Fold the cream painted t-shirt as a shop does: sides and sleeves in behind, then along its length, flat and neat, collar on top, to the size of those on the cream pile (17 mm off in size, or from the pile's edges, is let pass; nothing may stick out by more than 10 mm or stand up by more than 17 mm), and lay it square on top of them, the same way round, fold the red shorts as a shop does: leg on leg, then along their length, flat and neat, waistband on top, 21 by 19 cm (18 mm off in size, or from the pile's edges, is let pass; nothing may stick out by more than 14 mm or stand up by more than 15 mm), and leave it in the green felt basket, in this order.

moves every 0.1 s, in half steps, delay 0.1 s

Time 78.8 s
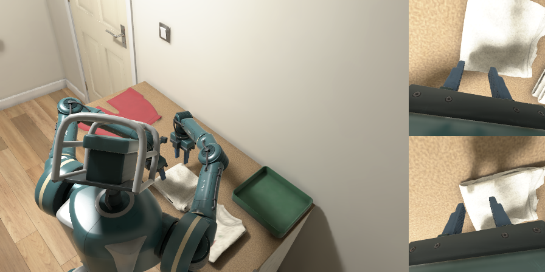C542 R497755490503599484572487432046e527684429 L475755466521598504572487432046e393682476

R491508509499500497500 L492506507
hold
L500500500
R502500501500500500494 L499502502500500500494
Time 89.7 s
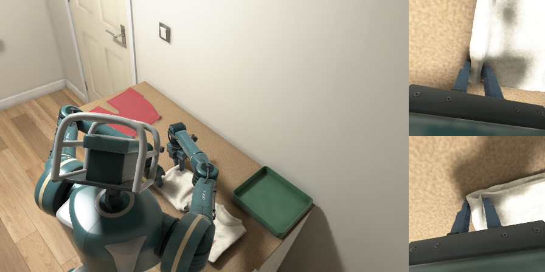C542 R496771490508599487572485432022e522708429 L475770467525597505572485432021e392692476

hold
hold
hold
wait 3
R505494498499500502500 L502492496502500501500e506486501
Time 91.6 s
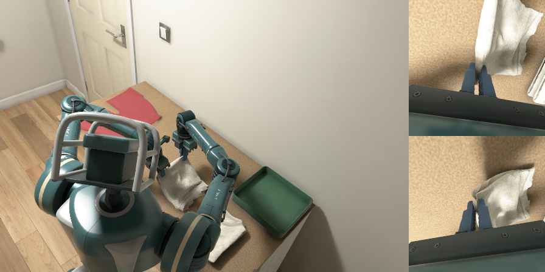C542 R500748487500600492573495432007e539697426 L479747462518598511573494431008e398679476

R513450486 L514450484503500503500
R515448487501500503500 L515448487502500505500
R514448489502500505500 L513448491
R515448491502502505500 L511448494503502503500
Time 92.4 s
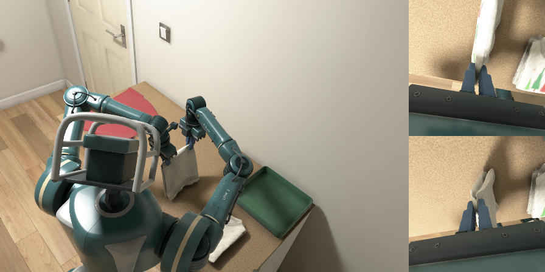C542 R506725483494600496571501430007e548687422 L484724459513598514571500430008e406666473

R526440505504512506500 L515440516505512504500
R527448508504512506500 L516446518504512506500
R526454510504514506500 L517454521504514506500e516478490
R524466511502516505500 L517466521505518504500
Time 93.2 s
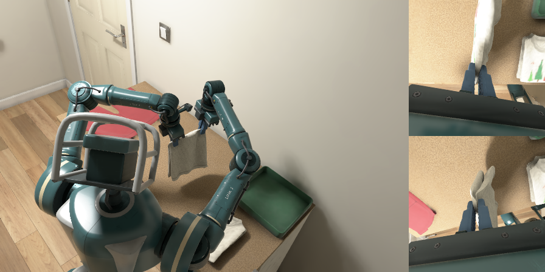C542 R517706486486599503552510415007e551676418 L491705468510598518552510415008e412659469

R519488515504528502500 L512488536505528502500
R518488515504526502500 L511488538506526501500
R518488515504526502500 L509488539504526500500
R516490514504526500500 L507490543504526500500
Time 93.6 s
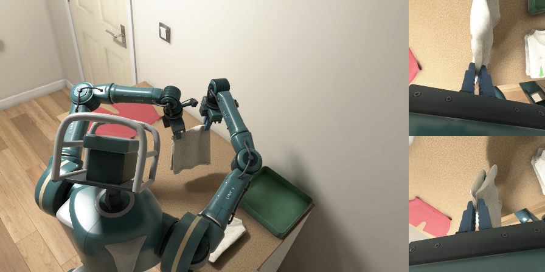C542 R521703489487599509533513407007e552675418 L494702476513597518533513407008e413660470

R516494514504524500500 L507492543504524500500
R515494516504522502500 L507494543504524500500
R513494515504522502500 L507494543504522500500
R511494514504522502500 L506494545504522500500
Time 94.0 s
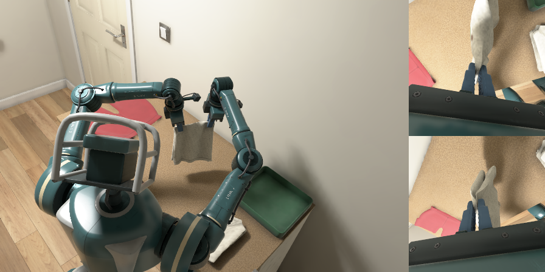C542 R525701493488598515515516403007e552674417 L495701485516597518515516402008e413663471

R513496515504522502500 L505496542504520500500
R513498515504520500500 L505498542504520502500
R509498513503518499500 L506498540504518502500
R509498513502518501500 L505498537504516500500
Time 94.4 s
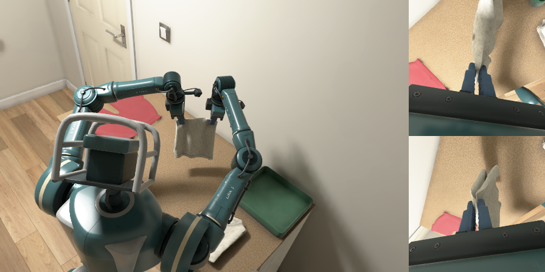C542 R528701496490598519500519402007e551673417 L496700494518597518500518402008e415665472

R508498512504516502500 L502500534504516500500
L501500522
R502500501
hold
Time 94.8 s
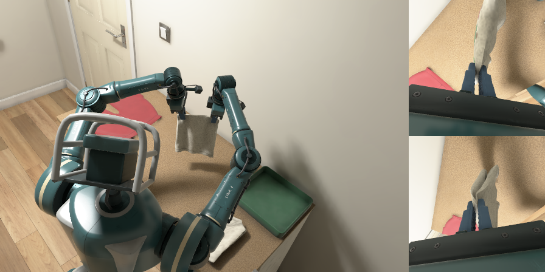C542 R529700498492597522489521403007e551673418 L497700501520596518490520403008e416666472

hold
hold
hold
hold
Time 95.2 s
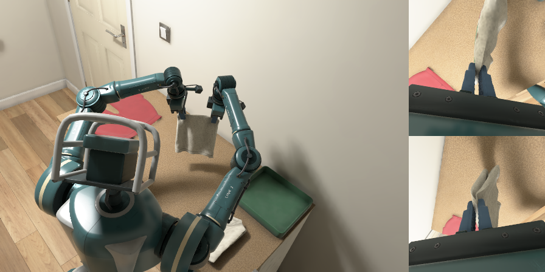C542 R529700498492597522490521403007e551673418 L497700501520596518490521403008e416666472

hold
hold
hold
hold
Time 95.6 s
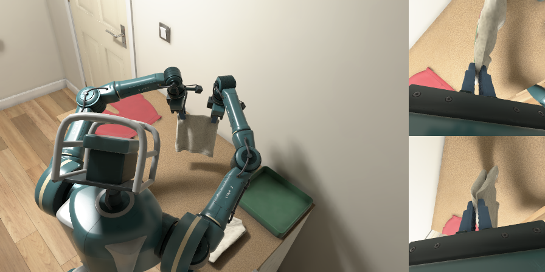C542 R529700498492597522490521403007e551673418 L497700501520596518490521403008e416666472

hold
hold
hold
hold
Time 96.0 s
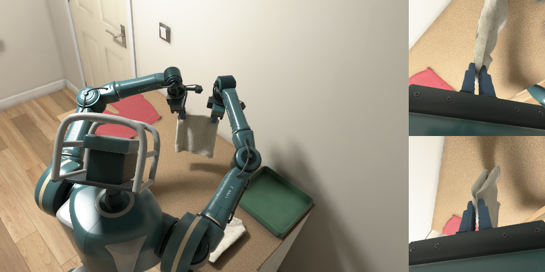C542 R529700498492597522490521403007e551673418 L497700501520596518490521403008e416666472

hold
hold
hold
hold
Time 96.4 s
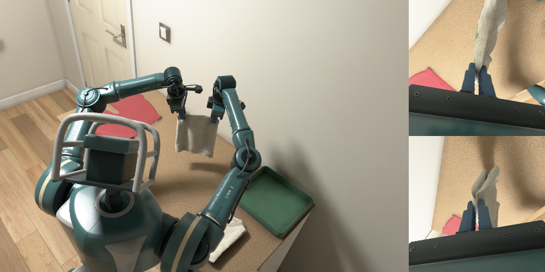C542 R529700498492597522490521403007e551673418 L497700501520596518490521403008e416666472

hold
hold
L500500500500502500500
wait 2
B500500498
B498502491
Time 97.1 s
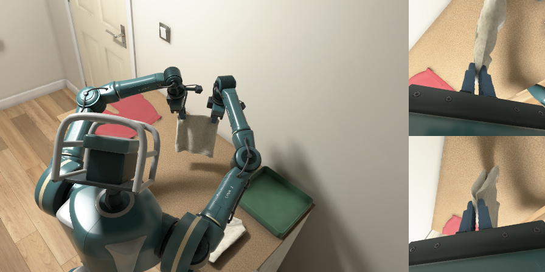C542 R529700498492597522490521403007e551673417 L497700501520596518489521403008e416666472

B495504479
B492507466
R501498498500502500500 B490510454
B488512445
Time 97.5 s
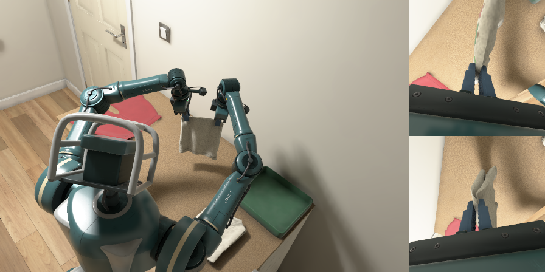C542 R536700491494597522482521404007e551673407 L504700496521596517482521404008e423666474

B486513436
B485514431
B484515427
B484516424
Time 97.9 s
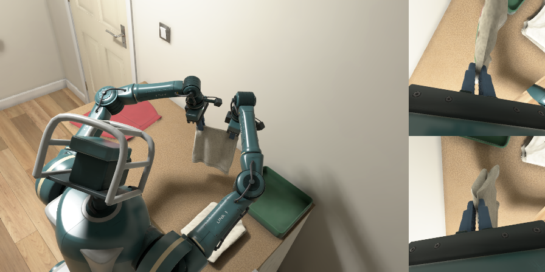C542 R551700470498597523463521410007e549673383 L521700481524596512463521409008e438666475

B484516424
B484515427
B485514433
B487513439
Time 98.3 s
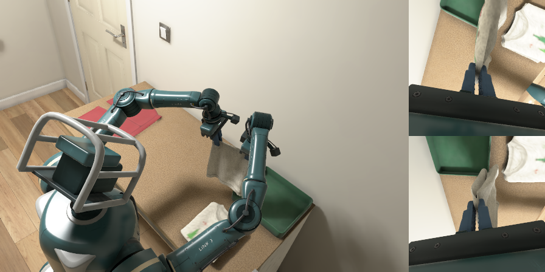C542 R562700445503597523446521419007e544673364 L535700463526596507446521419008e450666474

B489511448
B491508458
B494506470
B496504481
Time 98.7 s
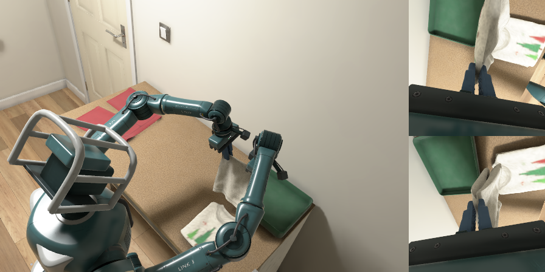C542 R567700425507597522433521429007e536673347 L543700447527596503433521428008e461666471

hold
hold
hold
hold
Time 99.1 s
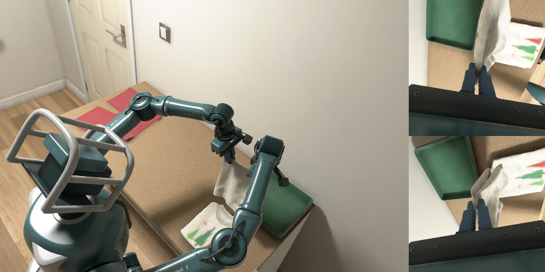C542 R567700421508597522431521431007e534673344 L544700443527596502431521431008e463666471

hold
hold
hold
hold
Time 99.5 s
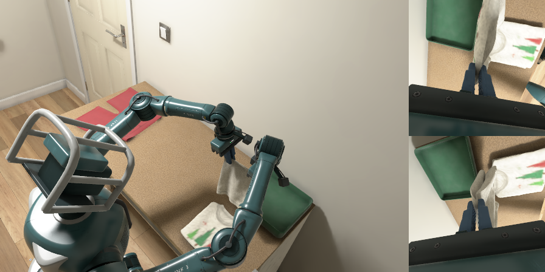C542 R567700421508597522431521431007e534673344 L544700443527596502431521431008e463666471

hold
hold
hold
hold
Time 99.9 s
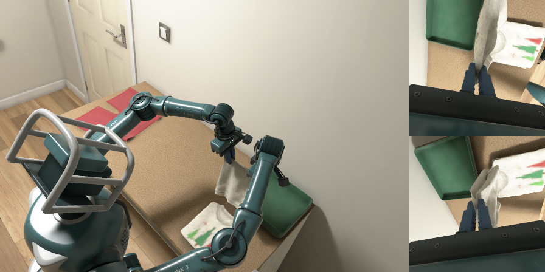C542 R567700421508597522431521431007e534673344 L544700443527596502431521431008e463666471

hold
hold
hold
hold
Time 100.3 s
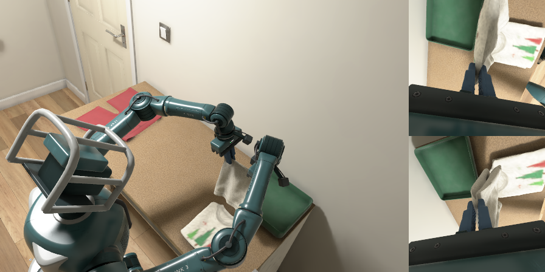C542 R567700421508597522431521431007e534673344 L544700443527596502431521431008e463666471

hold
hold
hold
hold
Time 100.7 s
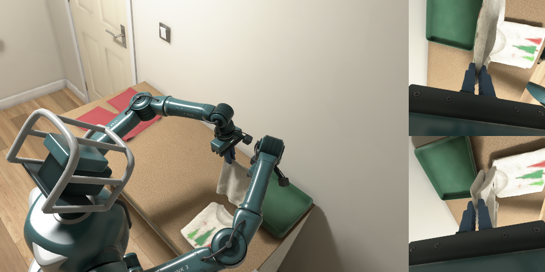C542 R567700421508597522431521431007e534673344 L544700443527596502431521431008e463666471

hold
hold
hold
hold
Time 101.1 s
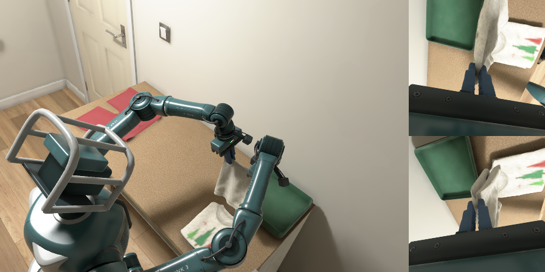C542 R567700421508597522431521431007e534673344 L544700443527596502431521431008e463666471

hold
hold
hold
hold
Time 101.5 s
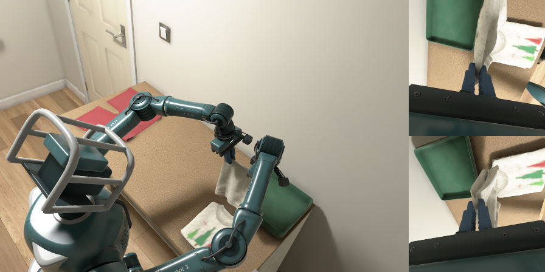C542 R567700421508597522431521431007e534673344 L544700443527596502431521431008e463666471

R501512503 L501512503
R502524505501502498500 L502524505501502498500
R501530507 L503530508
R499532506503502499500 L501532507503502499500
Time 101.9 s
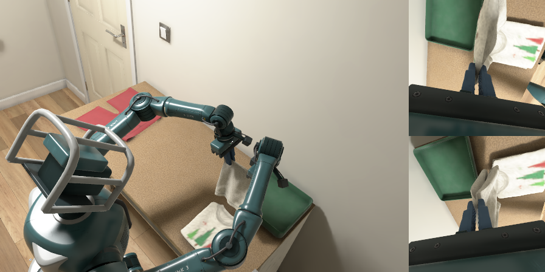C542 R568703421508597522431521431007e535674344 L544702444527596502431521431008e463667471

R500534504503502499500 L500532504503502499500
R501534503503500497500 L501532503502502496500
R500536500502500496500 L499536502502502496500
R498536499502502496500 L498536499
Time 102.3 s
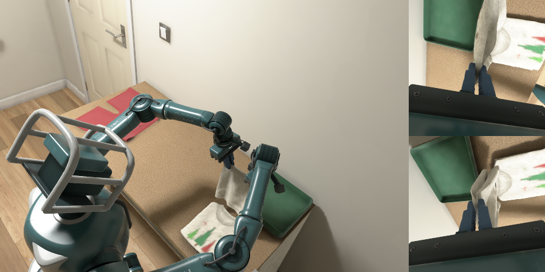C542 R568710422510597524431524432007e536678342 L545709445529596503430523432008e462671474

R495536496503502497500 L495536496503500497500
R492538490 L491538491
R488536488503500497500 L486536487503500497500
R485536484503500497500 L485536484503500497500
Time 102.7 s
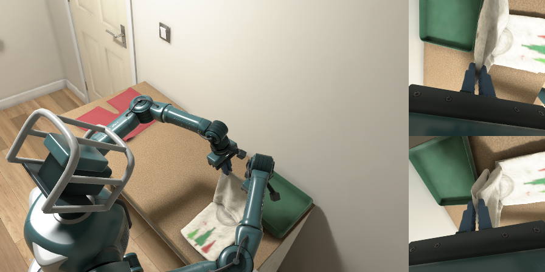C542 R567718421512596526431526433007e539683337 L544717444531595505431526433008e461674476

R482534481503500497500 L482534481503502497500
R481534478503500497500 L480532480504502495500
R478532477504500495500 L476532476504500495500
R473530472504500495500 L473532472504500495500
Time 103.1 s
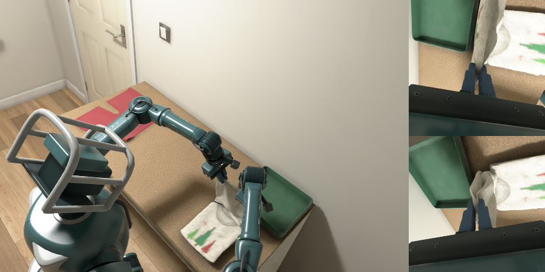C542 R563726417515595528432530433007e541687329 L540725440533594508431530434008e460676478

R470530469504500495500 L470532469
R471530467503500497500 L468530468503500497500
R471530467503502497500 L468530468504500495500
R468530468504502495500 L468530468504500495500
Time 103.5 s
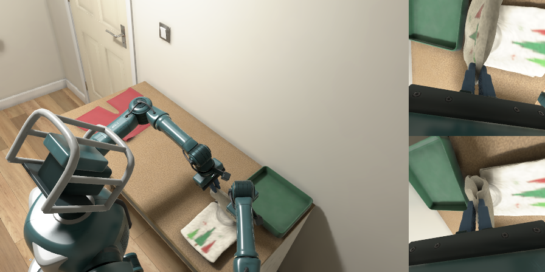C542 R557733411518593531433535434007e542691319 L534732433536593510433534434008e459678479

R468532468504500495500 L468530468504500495500e503498497
R472532470503500497500 L470530469504502495500
R474530471502500496500 L472530470503502497500
R473532472502500496500 L473532472503500497500
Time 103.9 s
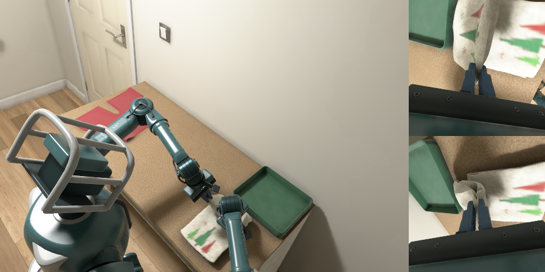C542 R550739404521592534434539436007e542695310 L527738426540591513434539436008e460678478

R473532472503500497500 L473532472503500497500
R475532473503500497500 L475530473503500497500
R477530474503500497500 L474530475503500497500
R477530474503500497500 L476530476504500495500
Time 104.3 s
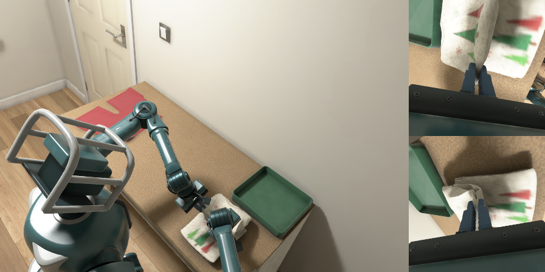C542 R544746398523590536435542437007e541698303 L521745420542589515435542437008e463681476

R478528477502500496500 L476528476
R478526477502500496500 L478528477503500497500
R479524479503500497500e493506477 L479524479503500497500
R481524478503500497500 L479522479503500497500
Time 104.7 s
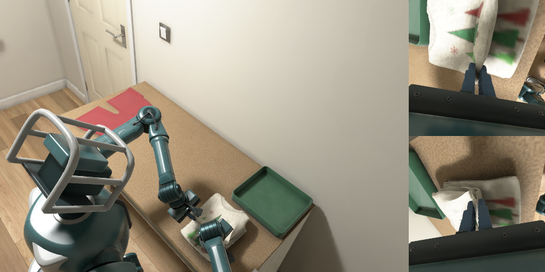C542 R539752392525589538436545437007e539702297 L516752415544588518436545437008e467684473

R482520481503500497500 L480520480503500497500
R482520481502502496500 L482518481
R486518483 L486516483502502496500
R485516484501500498500 L485516484
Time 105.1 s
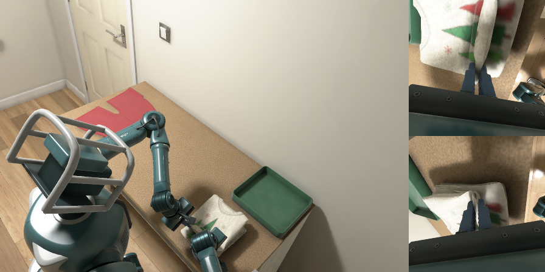C542 R535757388528587540437548439007e538704293 L512756410546587520437547438008e471687469

R485514484503500499500 L484514486503500499500
R487514485503500499500 L486512487503500499500
hold
R495508496497500501500 L495506496
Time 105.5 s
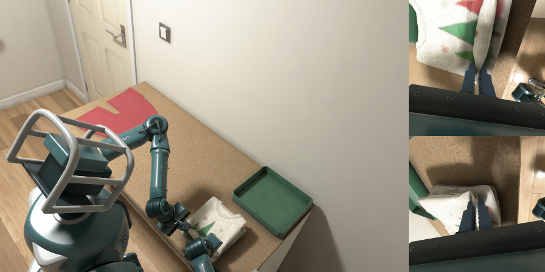C542 R532759385530585543439551440007e536706289 L509759407549585521438551440008e474689466

hold
hold
hold
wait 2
R499500497497500503518 L498498499499500502517
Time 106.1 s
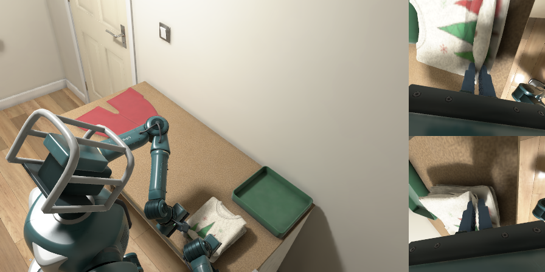C542 R532759385530585543439552440007e536706289 L509759407549585522438551440009e474689466

R499494497 L498494499
L500492500
R499496502500500500500
hold
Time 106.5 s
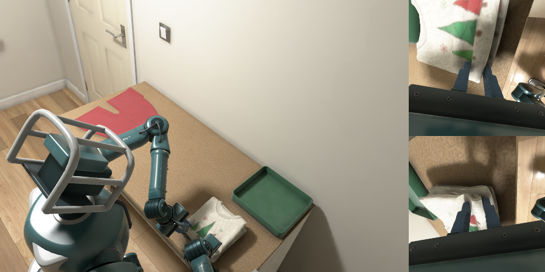C542 R532759384529586542438550439025e536706289 L509758407548585521438550440026e474688466

R500500500
hold
hold
R495492496499500502500 L495494496499500502500e502490496
R492484490 L492486490497500503500
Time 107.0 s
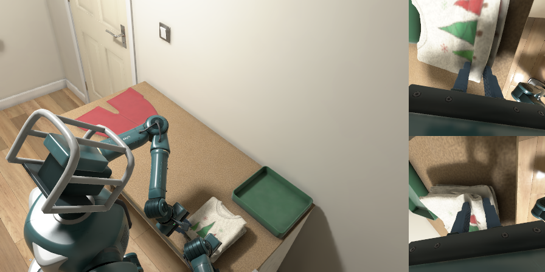C542 R532759384529586542438550439025e536706289 L509758407548585521438550439026e474688466

R488478488497500503500 L489478486497500503500
R486476487496500505500 L488474488496500505500
R486470487492500507500 L486470487492500507500
R486466487488500512500 L486466487490500513500
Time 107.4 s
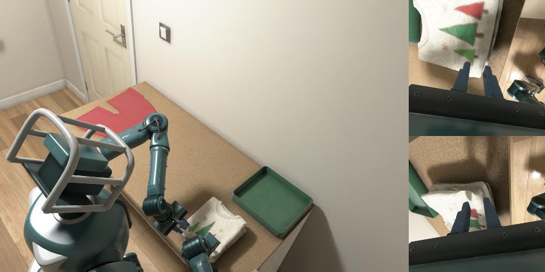C542 R529753381527588539437547438025e536703288 L506753404545587518436546438026e474685466

R489464491486500516500e507466514 L490464489486500516500
R493462492485500518500 L493462492486500516500
R495460496484500517500 L497460497485500518500
R500462500484500517500 L500462500484500517500
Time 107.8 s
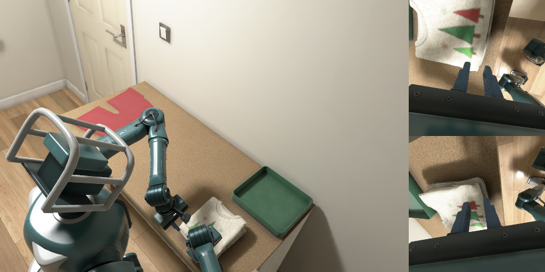C542 R527745379516594530432532434025e537696290 L504744402535593509432532434026e471682469

R505464504486500516500 L505462504484500515500
R504468506490500513500 L506468505488500512500
R502480505494500508500 L505480502492500507500
hold
